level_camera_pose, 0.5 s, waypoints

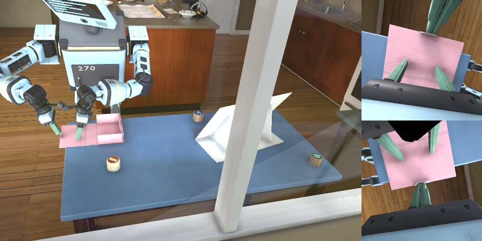R -515 853 1192, 31 95 8, 25 0 -97, 0. L -425 866 1212, -25 97 -6, -25 0 97, 70. Base. Camera 882, 4 53 85, 100 -8 0
R371713548531595508525500403000 L394717553475597494475500597070 B500500500

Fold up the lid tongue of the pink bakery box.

R366715548543590511525500403005 L393718553474596494475500597070
